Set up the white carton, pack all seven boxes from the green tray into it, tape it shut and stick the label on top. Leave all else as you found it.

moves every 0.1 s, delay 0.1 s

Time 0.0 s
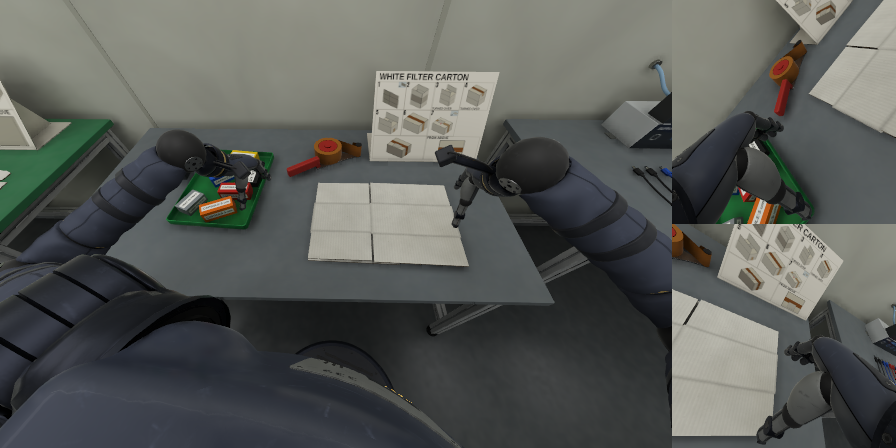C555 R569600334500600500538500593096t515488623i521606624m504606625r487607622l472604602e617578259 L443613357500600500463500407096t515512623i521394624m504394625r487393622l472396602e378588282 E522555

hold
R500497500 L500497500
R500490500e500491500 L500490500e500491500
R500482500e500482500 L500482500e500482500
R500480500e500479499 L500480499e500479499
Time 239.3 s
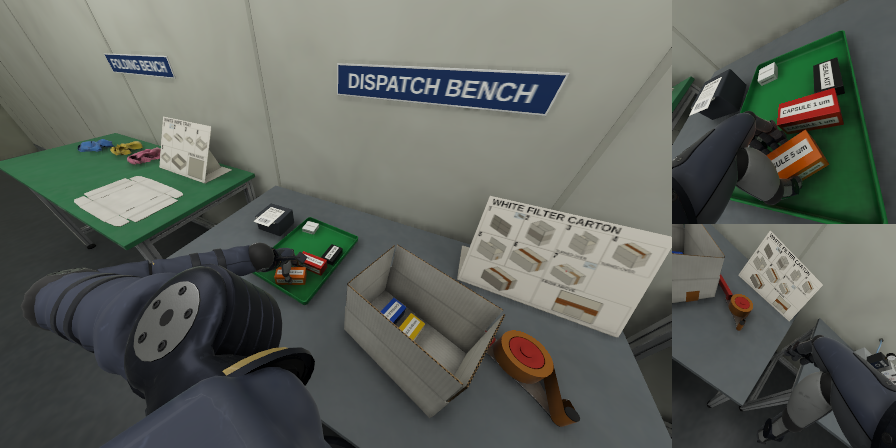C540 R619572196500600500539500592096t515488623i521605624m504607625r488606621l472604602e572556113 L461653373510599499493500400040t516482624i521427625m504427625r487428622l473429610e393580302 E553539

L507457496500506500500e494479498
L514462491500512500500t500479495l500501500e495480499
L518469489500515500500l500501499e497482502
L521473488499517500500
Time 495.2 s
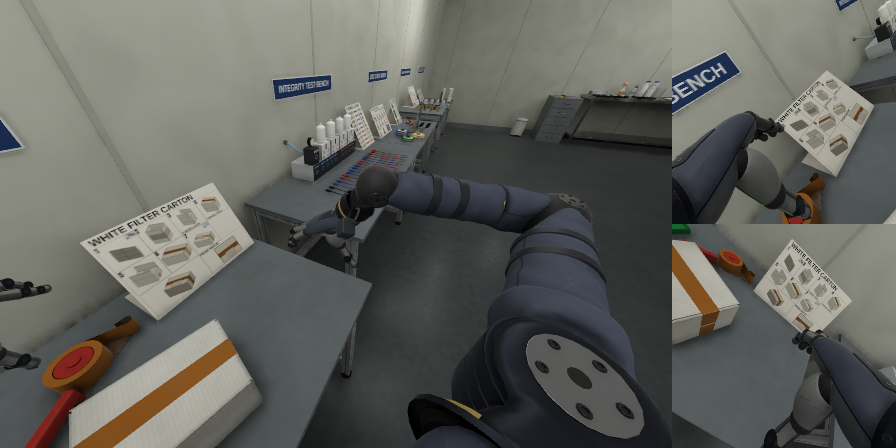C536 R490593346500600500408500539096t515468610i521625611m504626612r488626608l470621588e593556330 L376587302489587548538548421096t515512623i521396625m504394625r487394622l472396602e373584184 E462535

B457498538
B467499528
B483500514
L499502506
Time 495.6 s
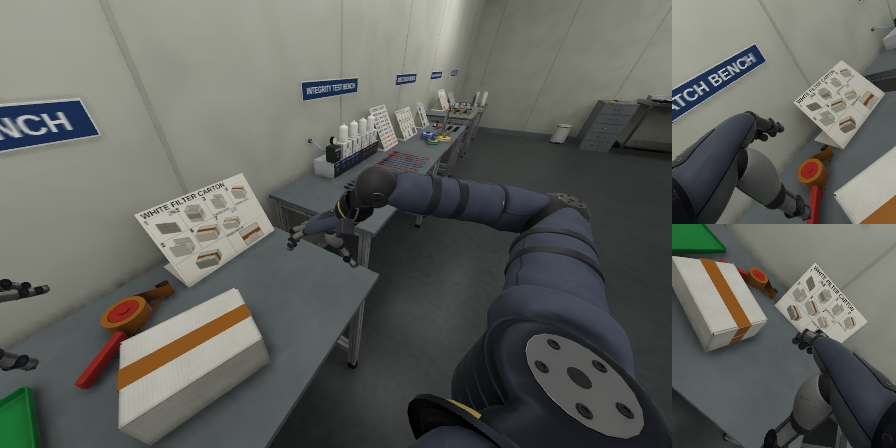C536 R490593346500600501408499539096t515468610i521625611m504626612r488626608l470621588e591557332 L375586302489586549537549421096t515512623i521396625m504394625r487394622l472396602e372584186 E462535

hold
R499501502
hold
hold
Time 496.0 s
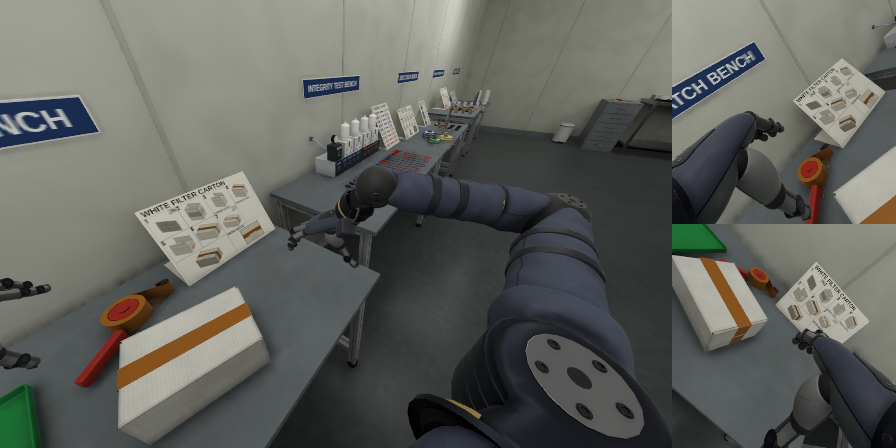C536 R491593346500600500408500539096t515468610i521625611m504626612r488626608l470621588e593556330 L376586302489587548538549421096t515512623i521396625m504394625r487394622l472396602e373584185 E462535

hold
L500501501
R499501501
hold
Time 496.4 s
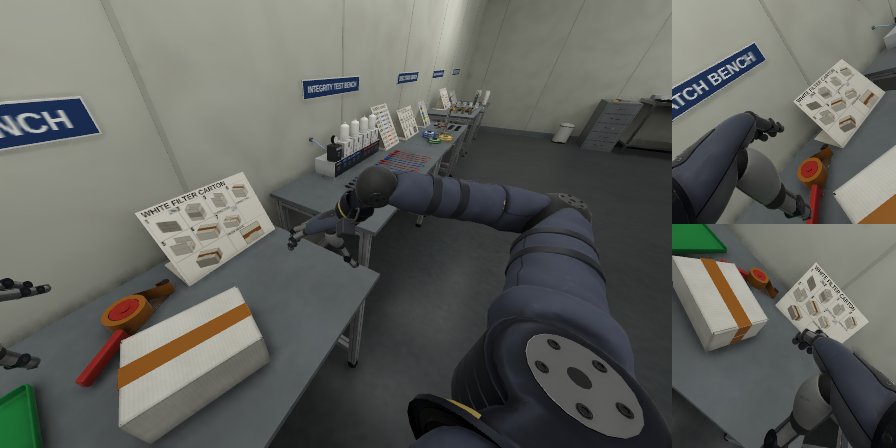C536 R491593346500600500408500539096t515468610i521625611m504626612r488626608l470621588e593556330 L376587302489587548538549421096t515512623i521396625m504394625r487394622l472396602e373584185 E462535

hold
hold
hold
hold
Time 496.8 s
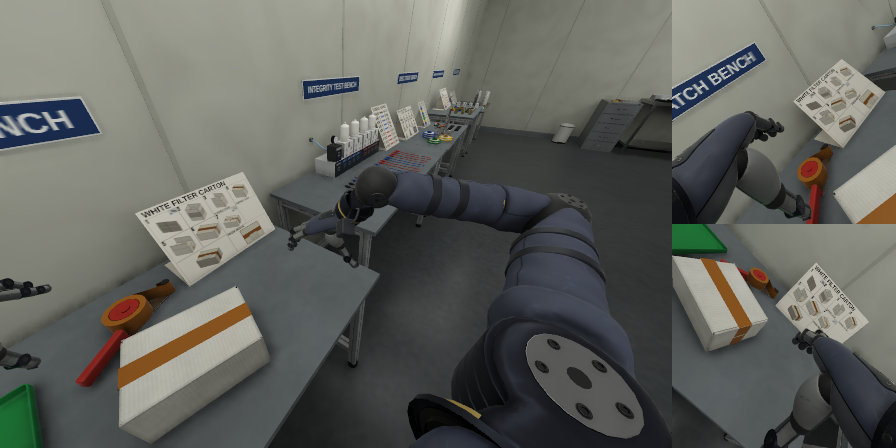C536 R490593346500600500408500539096t515468610i521625611m504626612r488626608l470621588e592556330 L376586302489587549537549421096t515512623i521396625m504394625r487394622l472396602e373584185 E462535

hold
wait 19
E505500
E521500
E547500
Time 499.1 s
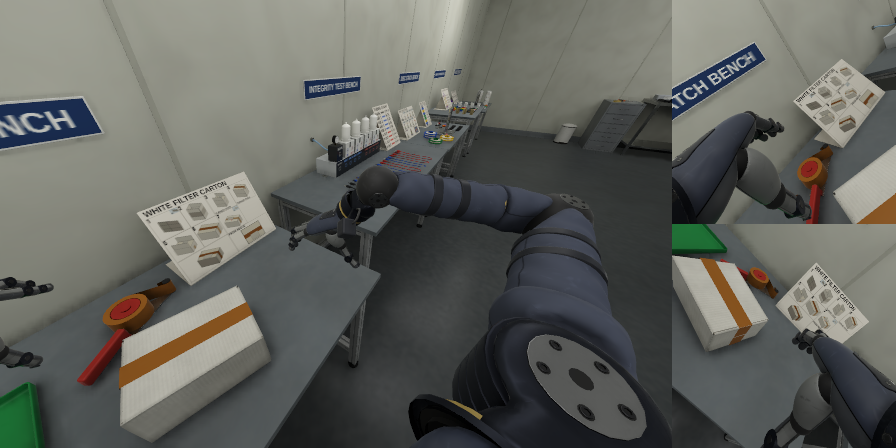C536 R494593346500600500409500541096t515468610i521625611m504626612r488626608l470621588e595556328 L378586305491587549535549420096t515512623i521396625m504394625r487394622l472396602e372584188 E464535

E577500
E605500
E629500
E646500
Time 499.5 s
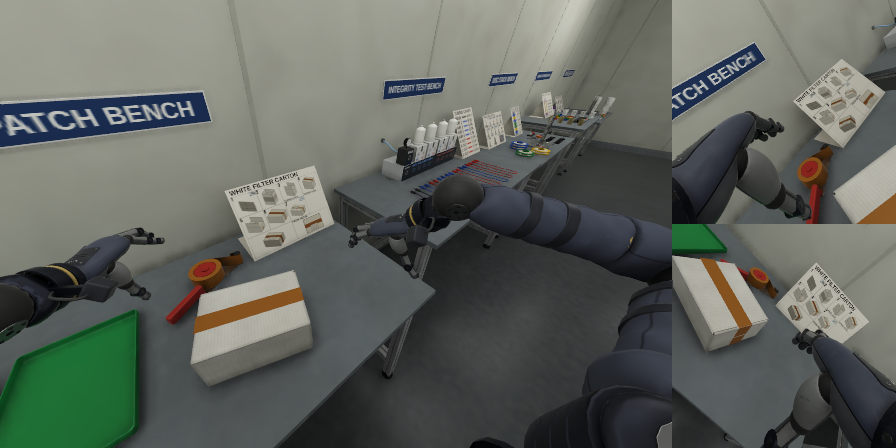C536 R541593338500600500433500574096t515468610i521625611m504626612r488626608l470621588e626556281 L418586347511587549501549413096t515512623i521396625m504394625r487394622l472396602e366584242 E487535

E657500
E661500
E656500
E644500
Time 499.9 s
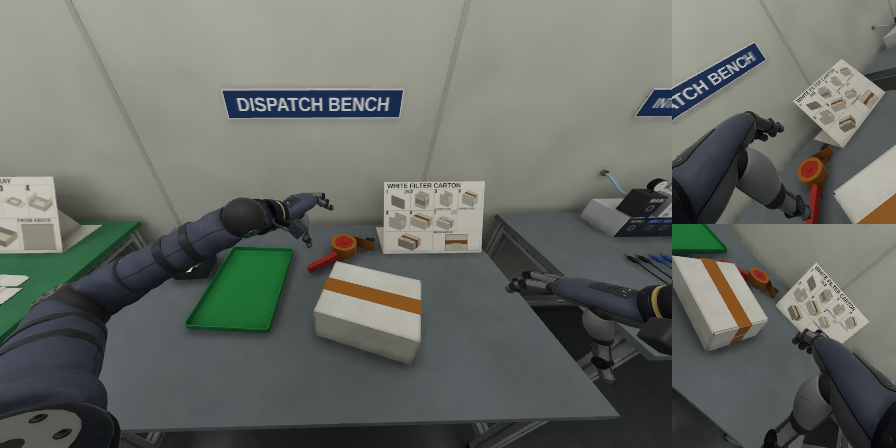C536 R601593285500600500496500600096t515468610i521625611m504626612r488626608l470621588e630556186 L513586370539587530444549433096t515512623i521396625m504394625r487394622l472396602e405584324 E527535

E624500
E599500
E569500
hold
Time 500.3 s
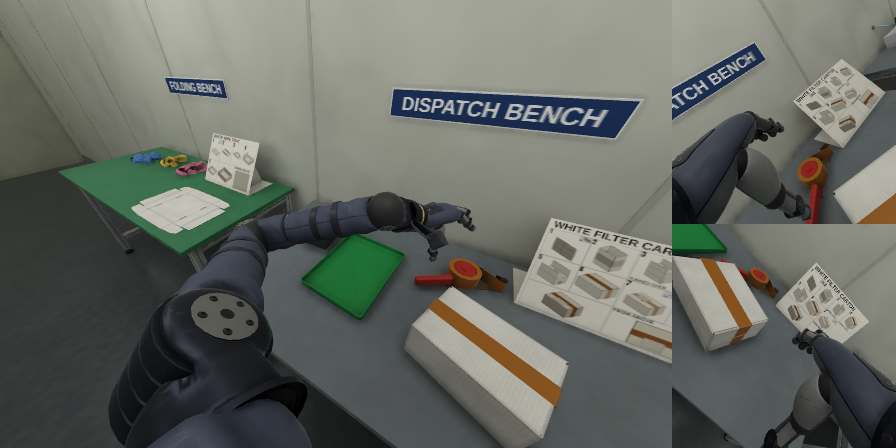C536 R615593231500600500543500590096t515468610i521625611m504626612r488626608l470621588e595556130 L576586347549587509420549466096t515512623i521396625m504394625r487394622l472396602e460584356 E555535

hold
hold
hold
hold
hold
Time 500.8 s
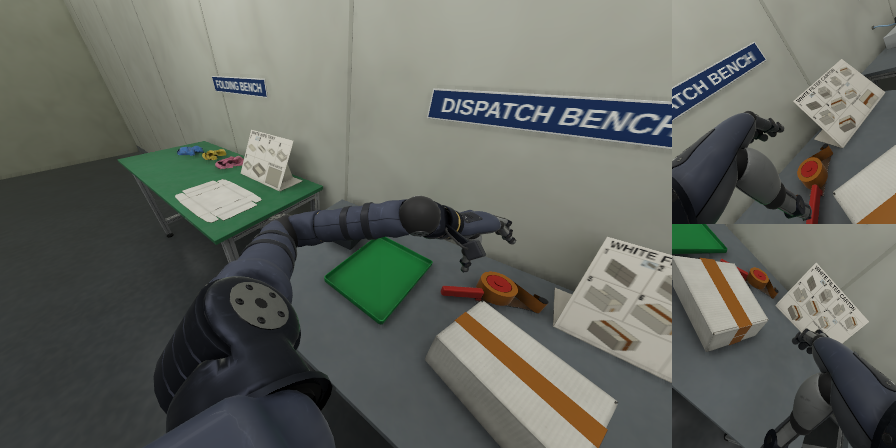C536 R615593224500600500548500588096t515468610i521625611m504626612r488626608l470621588e589556124 L583586343549587506418549471096t515512623i521396625m504394625r487394622l472396602e467584358 E558535

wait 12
L485510514502507497500t500494502i500502501m500502500r500502500l500502501
L470519527503513495500t500483502i500511501m500511500r500511500l500508504
L467518528503513495500t500484501i500511500m500512500r500512500l500508504
L474514523502510495500t500489500i500510500m500512500r500511500
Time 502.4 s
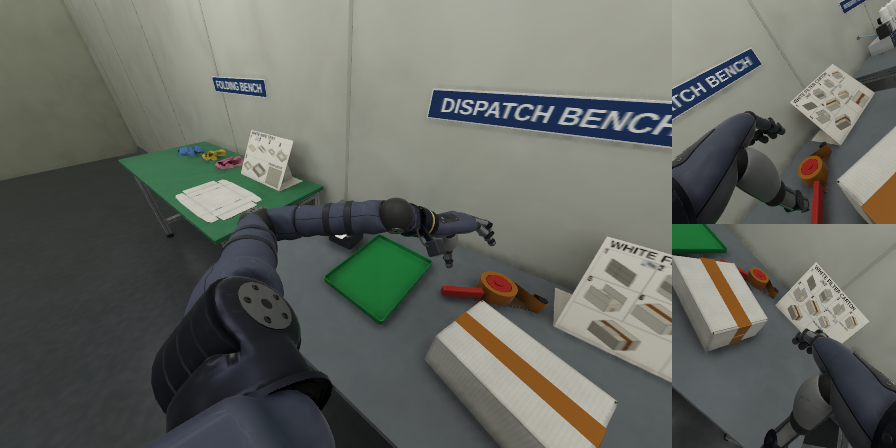C536 R615593224500600500548500588096t515468610i521625611m504626612r488626608l470621588e589556124 L574592351555584501417554485078t515498625i521406626m504403625r487404622l472402606e449575356 E558535

L479513519502509496500t500490500i500510500m500512500r500512500l501506503
L484511516502507497500t500487500i500512500m500512500r500512500l501513503
L488507513501504497500t500487500i500510500m500512500r500512500l500518502
L489507510500503498500t500490500i500511500m500512500r500512500l500514501
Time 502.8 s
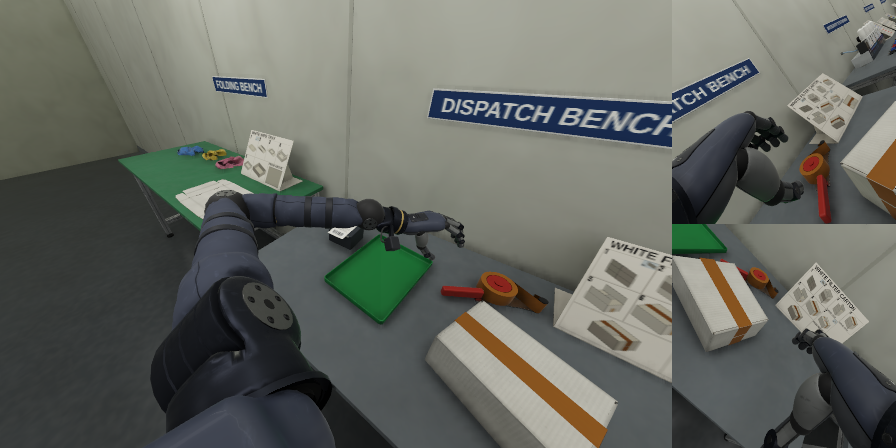C536 R615593224500600500548500588096t515468610i521625611m504626612r488626608l470621588e589556124 L566597358559581498419559495050t515484625i521419626m504418625r487418622l473418609e439566355 E558535

L490506509500503498500t500492500i500511500m500512500r500511500l500510500
L491506509501503498500t500495499i500505499m500502499r500506500l500504500
L491506509501503499500t500499500i500504500m500503500r500503500
L490506509501503499500t500495499i500505500m500502500l500501500
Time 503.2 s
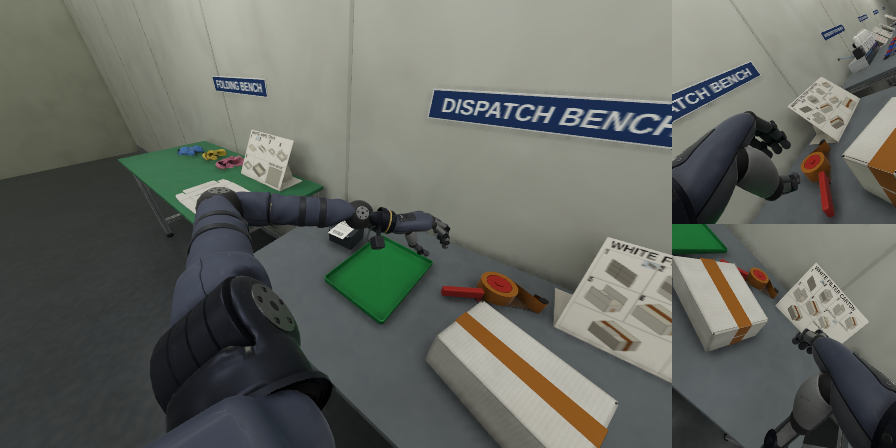C536 R615593224500600500548500588096t515468610i521625611m504626612r488626608l470621588e589556124 L562600362561579496421561499034t515477624i521428625m504427625r487428622l472426609e437564353 E558535

L489506509501503498500t501485496i500510498m500506499r500501500
L488508511501503497500t500497500i500502500m500501500e494505496
L486509513501503496500t499505501i500496500m500500501e491512494
L484510514500503496500t499509502m500499501e490519492
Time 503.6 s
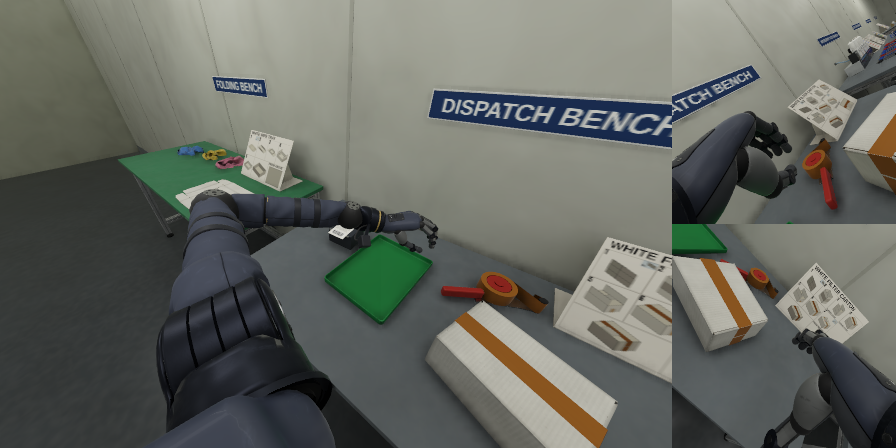C536 R615593224500600500548500588096t515468610i521625611m504626612r488626608l470621588e589557124 L557603367564577494423564503025t515471624i521433625m504430625r487429622l472427609e434567352 E558535

L484510515501503497500e492526491
L479513520501502496500e492536487
L470518527501502494500e491550479
L465522531501500493500e495556474
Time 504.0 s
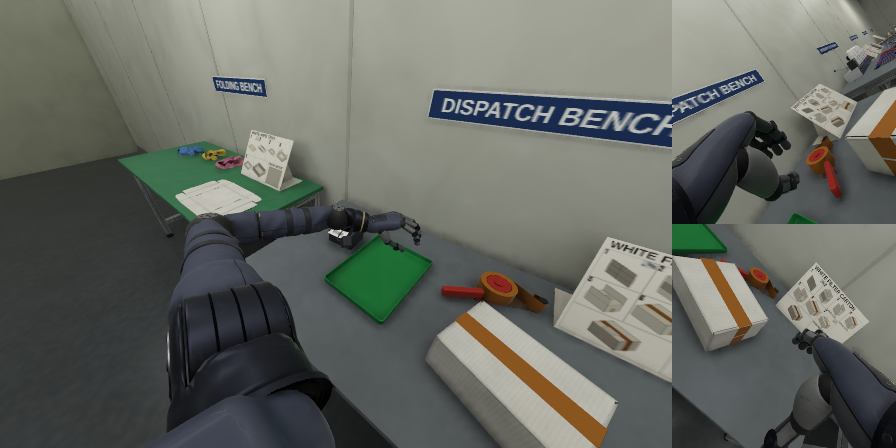C536 R615593224500600500548500588096t515468610i521625611m504626612r488626608l470621588e589556124 L547608377569572493429570507031t515476624i521430625m504430626r487429622l472427609e429583345 E558535

L464524532501497493500e501554473
L465523531501494493500e506550472
L466523530501491493500e511547472
L467522529501489493500e511537475
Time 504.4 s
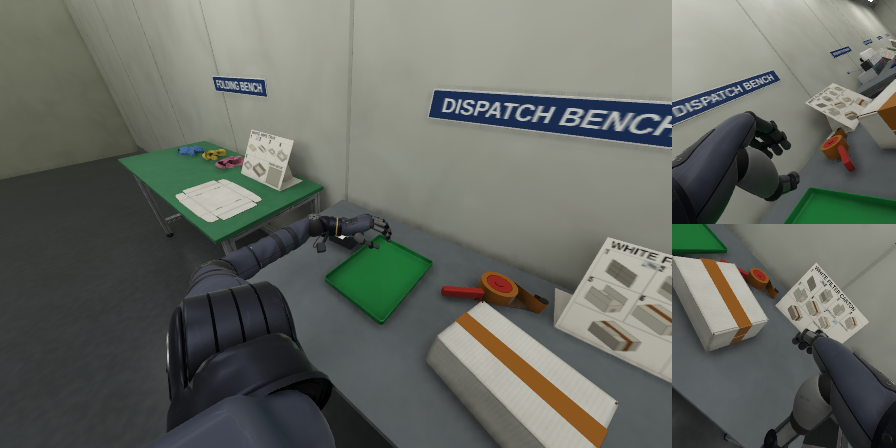C536 R615593224500600500548500588096t515468610i521625611m504626612r488626608l470621588e589556124 L531619391577563500437577502031t515476624i521430625m504430626r487429622l472427609e431606332 E558535

L468522528501487493500e508526480
L470520527501485493500e505520483
L472518524501484494500
L475517522502483495500
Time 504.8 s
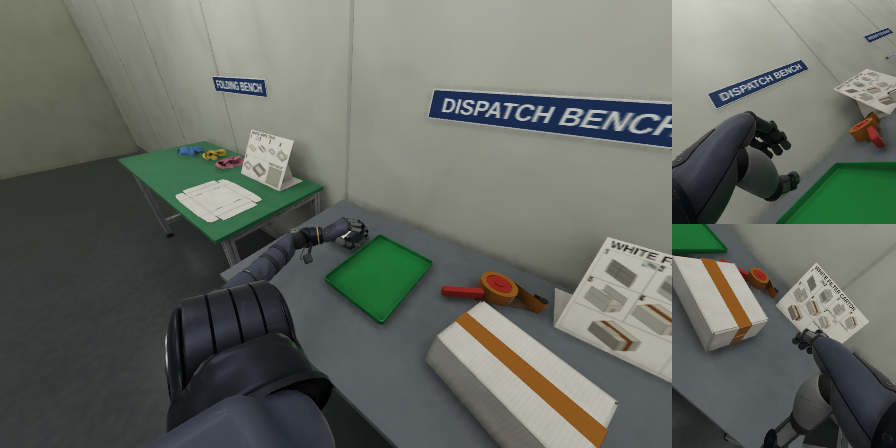C536 R615593224500600500548500588096t515468610i521625611m504626612r488626608l470621588e589556124 L518627403582555518446584490031t515476624i521430625m504430626r487429622l472427609e434616324 E558535

L476516521502483495500
L477515520502483495500
L478515519502483496500e510514486
L479515519502482496500e512513487
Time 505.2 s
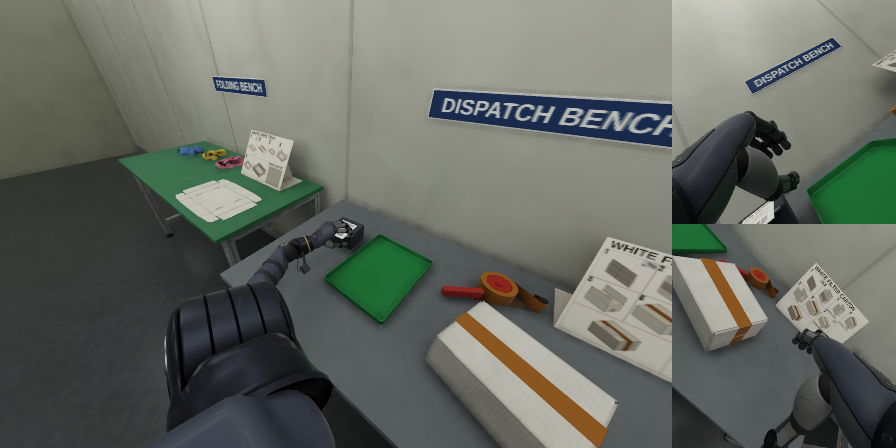C536 R615593224500600500548500588096t515468610i521625611m504626612r488626608l470621588e589556124 L507634413578548541457588480031t515476624i521430625m504430626r487429622l472427609e438623317 E558535

L480514518502482496500
L481513517502482496500
L482513517503483496500e529517489
L482513517503483496500
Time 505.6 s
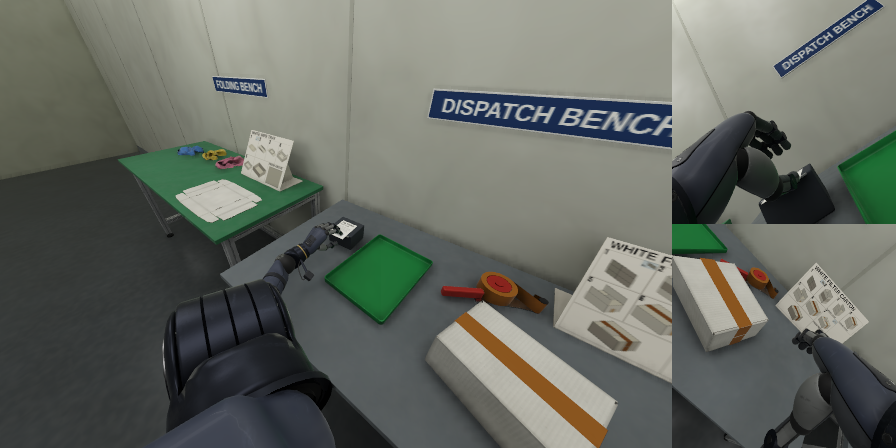C536 R615593224500600500548500588096t515468610i521625611m504626612r488626608l470621588e589556124 L498640422566541562469591473031t515476624i521430625m504430626r487429622l472427609e448630312 E558535

L482513517502482497500
L487509512502487498500
L494504505501494499500
hold
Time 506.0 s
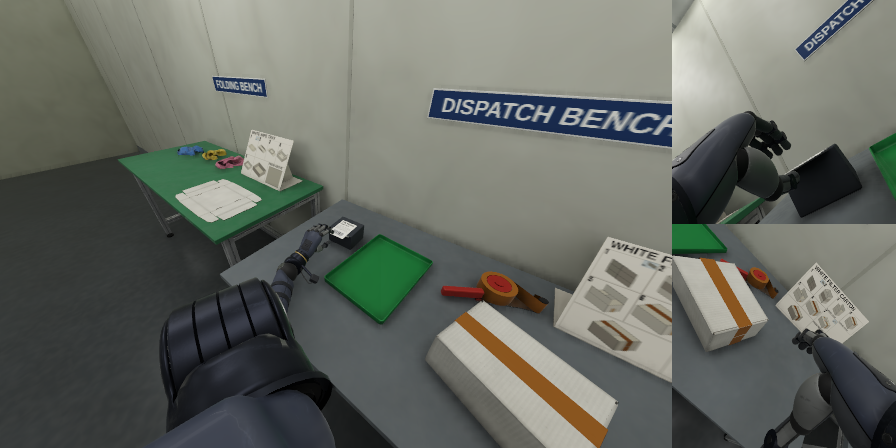C536 R615593224500600500548500588096t515468610i521625611m504626612r488626608l470621588e589556124 L492644428555537575478593470031t515476624i521430625m504430626r487429622l472427609e456633310 E558535

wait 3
L501500500
L502500500
hold
hold
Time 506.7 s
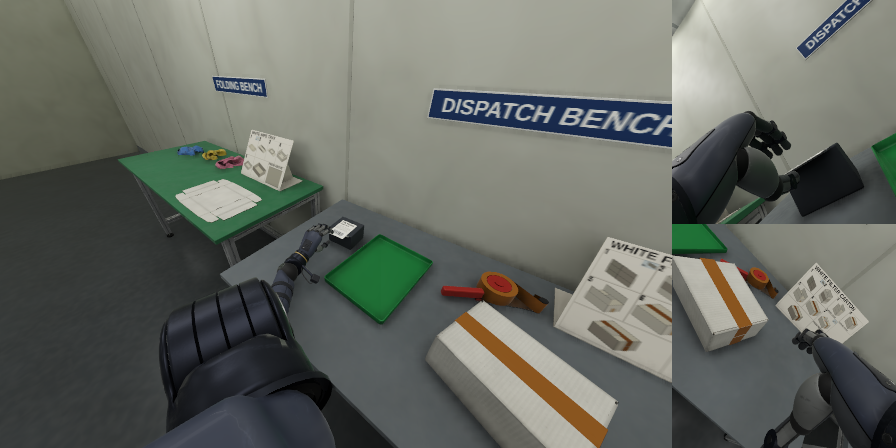C536 R615593224500600500548500588096t515468610i521625611m504626612r488626608l470621588e589556124 L492644428555537575478593470031t515476624i521430625m504430626r487429622l472427609e457633310 E558535

L501500499500499500500
L506501496500495500500
L510501493500491500500
L512501492500488500500
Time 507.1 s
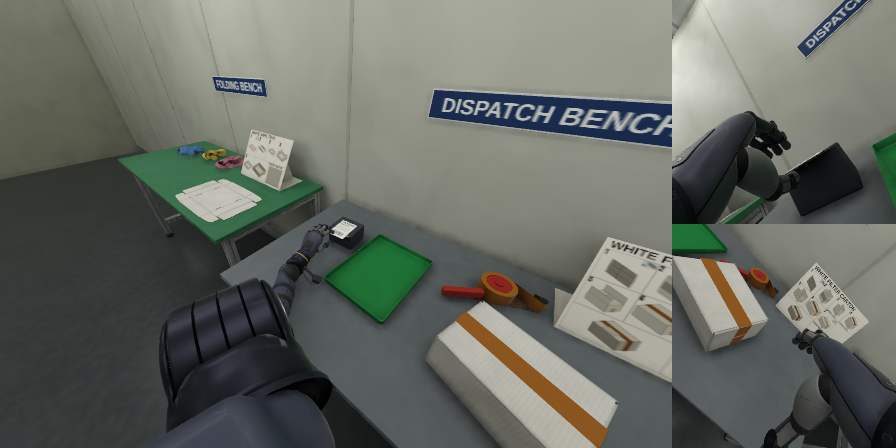C536 R615593224500600500548500588096t515468610i521625611m504626612r488626608l470621588e589556124 L494644427551538577479593469031t515476624i521430625m504430626r487429622l472427609e461635306 E558535

L512501492500488500500
L507501495500493500500
L502500499
hold
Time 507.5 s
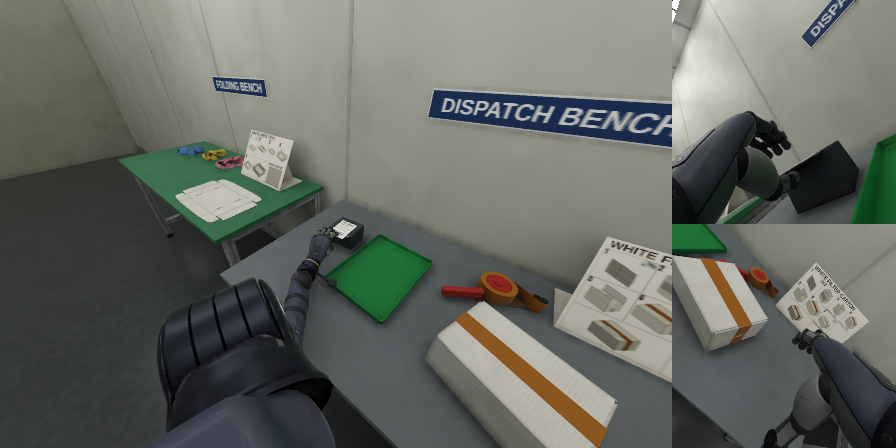C536 R615593224500600500548500588096t515468610i521625611m504626612r488626608l470621588e589556124 L497645425540538583483593466031t515476624i521430625m504430626r487429622l472427609e468638300 E558535

hold
L495500504500506500500
L491500509500511500500
L488500511500513500500
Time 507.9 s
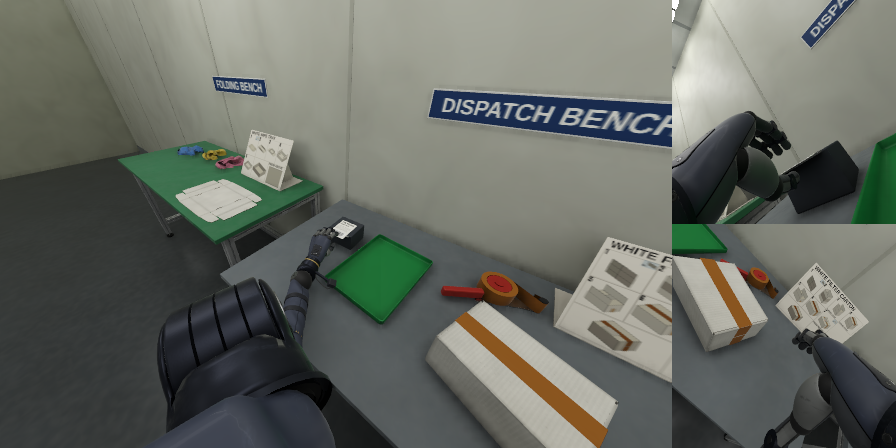C536 R615593224500600500548500588096t515468610i521625611m504626612r488626608l470621588e589556124 L496644426545538581481593467031t515476624i521430625m504430626r487429622l472427609e463636305 E558535

L488500510500513500500
L492500506500508500500
hold
hold
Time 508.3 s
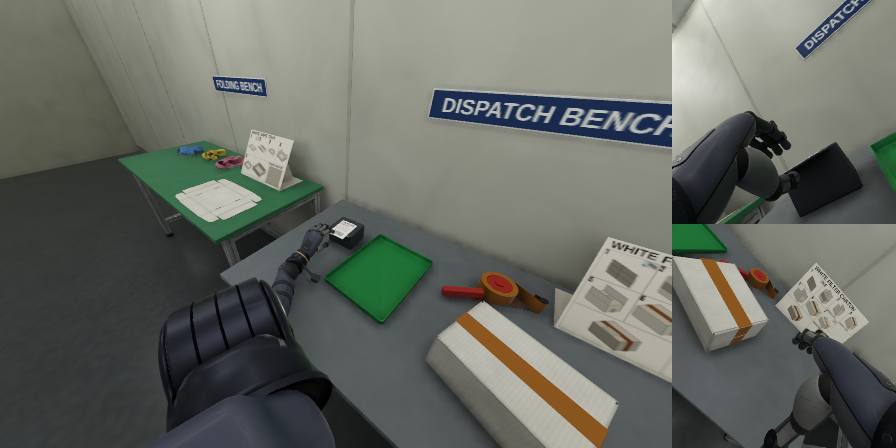C536 R615593224500600500548500588096t515468610i521625611m504626612r488626608l470621588e589556124 L493645429557537573477593470031t515476624i521430625m504430626r487429622l472427609e458632312 E558535

hold
L504501505e501497506
L509503511e505495512
L511503513
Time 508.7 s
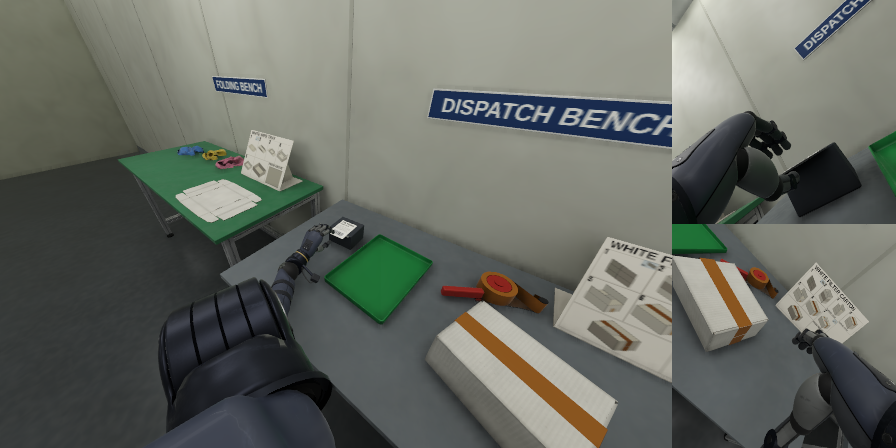C536 R615593224500600500548500588096t515468610i521625611m504626612r488626608l470621588e589557124 L494645430556537574477593470031t515476624i521430625m504430626r487429622l472427609e459631315 E558535

L511504511
L510503511
L509503510
L506502507
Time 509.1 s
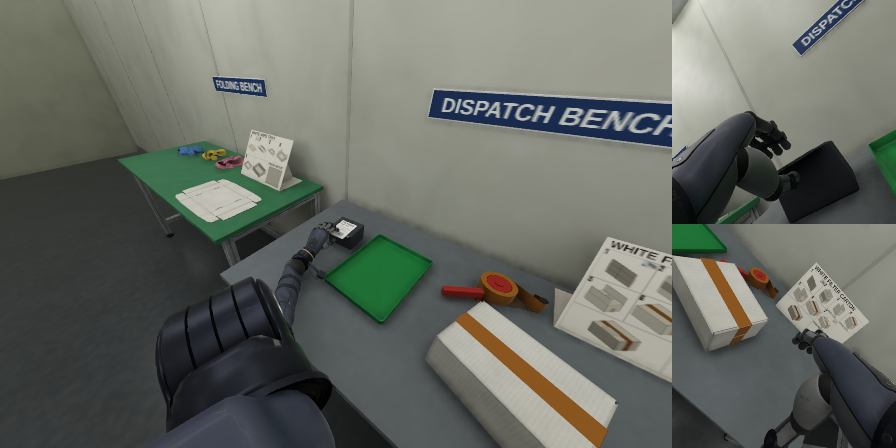C536 R615593224500600500548500588096t515468610i521625611m504626612r488626608l470621588e589556124 L499647435556537574477593470031t515476624i521430625m504430626r487429622l472427609e463629321 E558535

hold
hold
hold
hold
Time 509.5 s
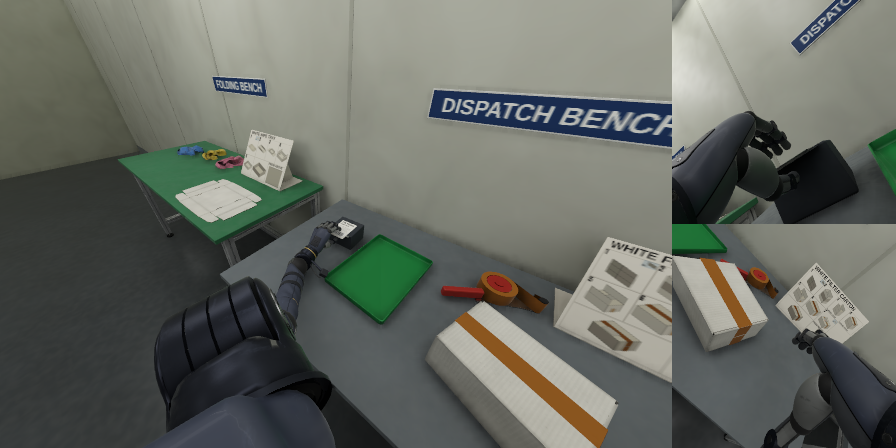C536 R615593224500600500548500588096t515468610i521625611m504626612r488626608l470621588e589556124 L500647437556537574477593470031t515476624i521430625m504430626r487429622l472427609e464628322 E558535

hold
L499500500
L499500500
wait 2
Lt500495500i500504500m500506499r500506500l500504500
hold
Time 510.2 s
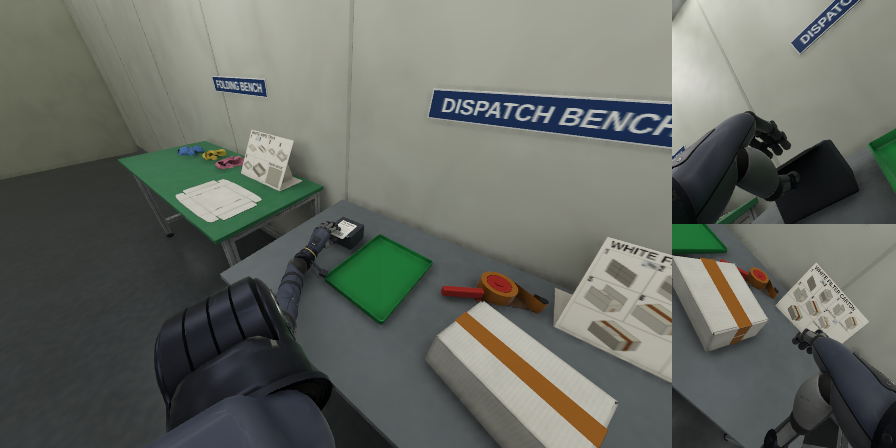C536 R615593224500600500548500588096t515468610i521625611m504626612r488626608l470621588e589556124 L500647437556538574477593470031t515476624i521430625m504430626r487429622l472427609e464628322 E558535

Lt500495500i500504500m500505500r500506500l500505500
Lt500496500i500504500m500504500r500506500l500505500
Lt500496500i500504500m500504500r500506500l500506500
Lt500496500i500504500m500505500r500506500l500506500
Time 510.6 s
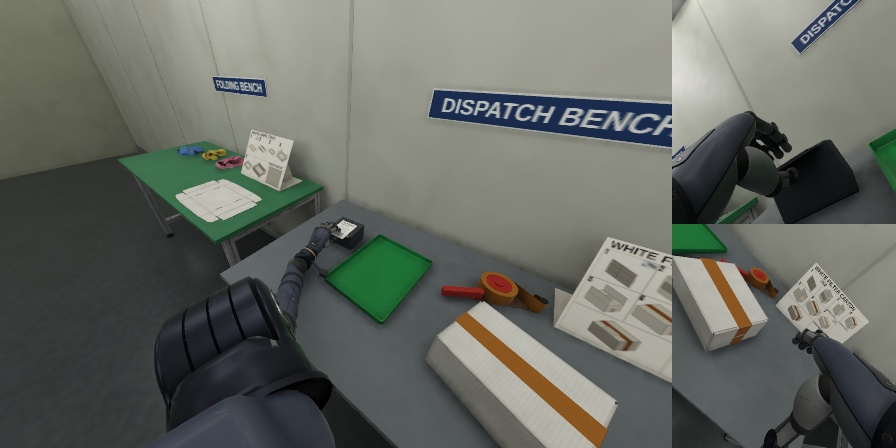C536 R615593224500600500548500588096t515468610i521625611m504626612r488626608l470621588e589556124 L500647437556538574477593470018t515470624i521436625m504437625r487438622l472434610e464628322 E558535

Lt500496500i500504500m500505500r500506500l500506500
Lt500496500i500504500m500505500r500506500l500506500
Lt500496500i500504500m500505500r500506500l500506500
Lt500495500i500504500m500505500l500506500
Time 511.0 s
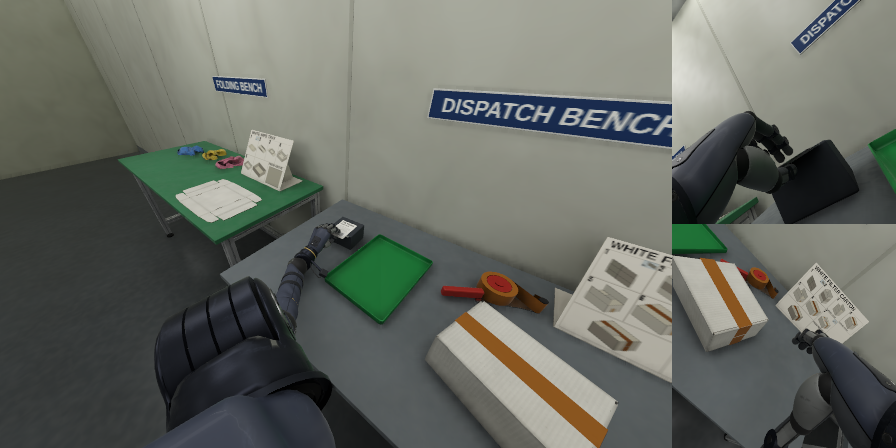C536 R615593224500600500548500588096t515468610i521625611m504626612r488626608l470621588e589556124 L500647437556538574477593470007t515465624i521441625m504443625r487446622l472442610e464628322 E558535

Lt500495500i500504500m500505500
Lt500495500i500504500m500504500
L499497499t500500499i500505500m500500499
L498492497t500498499m500502499r501502499l501501500
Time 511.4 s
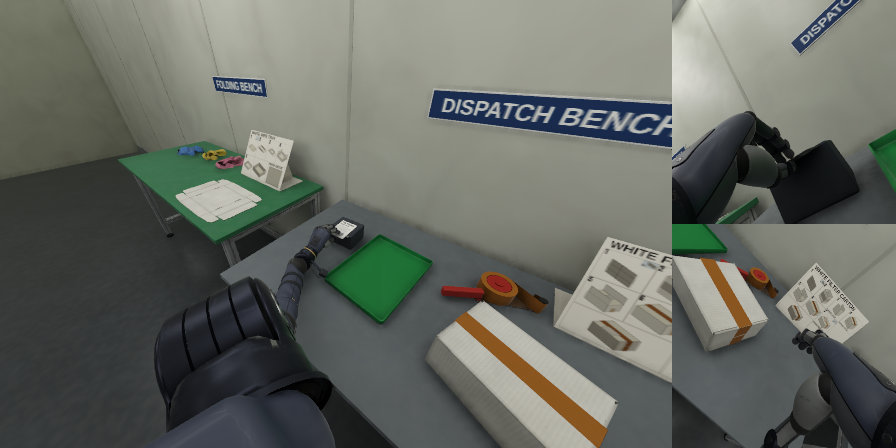C536 R615593224500600500548500588096t515468610i521625611m504626612r488626608l470621588e589556124 L500647437556537574477593470000t515461625i521446625m504447626r487448622l472447610e463629321 E558535

L497485496t500492498i500502499m500504499r501502499l500503500
L495478493t501486496i499503498m500504499r501502499
L495476494t502484494i499505497m500505497
L498480496t502486495i499507497
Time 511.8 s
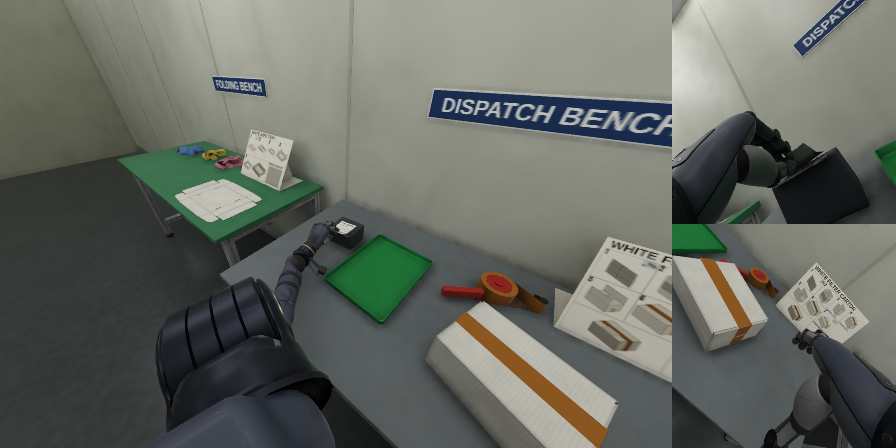C536 R615593224500600500548500588096t515468610i521625611m504626612r488626608l470621588e589556124 L498639435556538574477593470000t515459624i521446625m504448626r488450621l472449610e459630317 E558535

L499483498i500509496m501506497l501501500e489500495
L499484499t501488496i500509497e489499497
L499482499e490499498
L499481498i499508497e490498498
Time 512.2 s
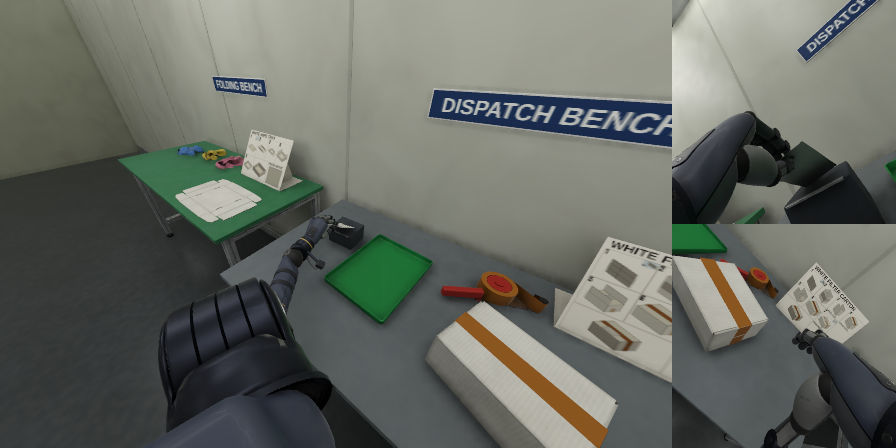C536 R615593224500600500548500588096t515468610i521625611m504626612r488626608l470621588e589556124 L497632434556538574477593470000t515458624i521446625m504448625r488450621l473450610e454630315 E558535

L499480498e490497499
L499481499e490497500
L500480500e489497500
L500478499e487495501
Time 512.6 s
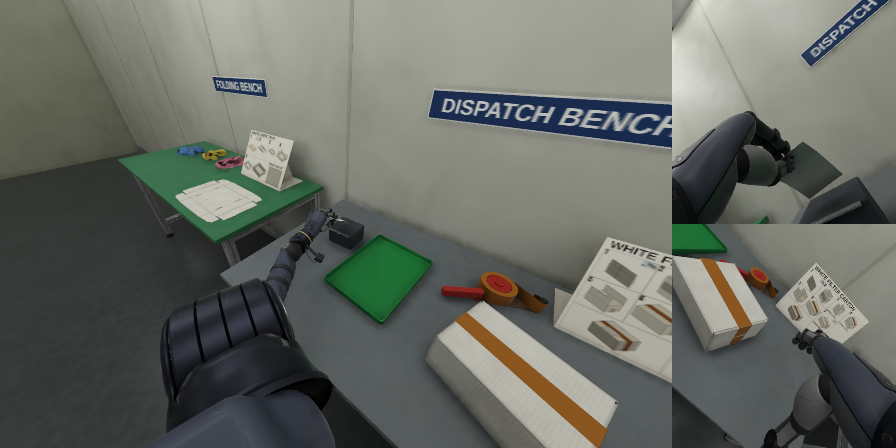C536 R615593224500600500548500588096t515468610i521625611m504626612r488626608l470621588e589557124 L497623433556538574477593470000t515458624i521447625m504448625r488450621l473451610e449629315 E558535

L499477499e486494502
L499478499e486493502
L500483499
L500492499
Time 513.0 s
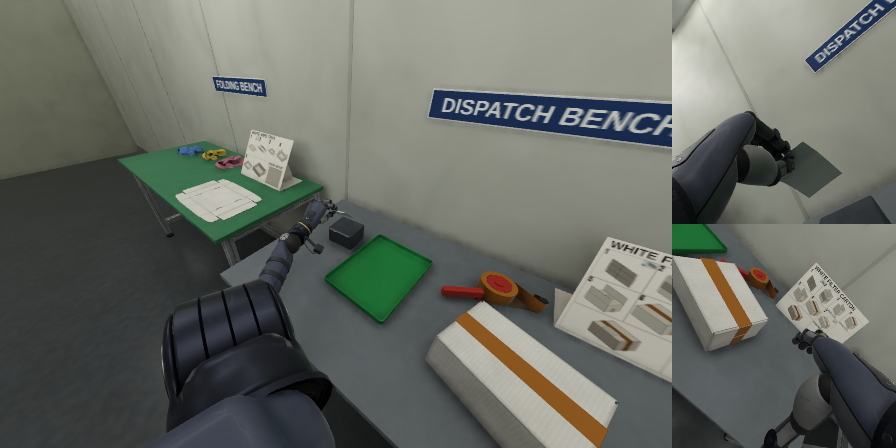C536 R615593224500600500548500588096t515468610i521625611m504626612r488626608l470621588e589556124 L497613433556538574477593470000t515458624i521447625m504448625r488450621l473451610e444626316 E558535

hold
hold
hold
Rt505503503i501501500
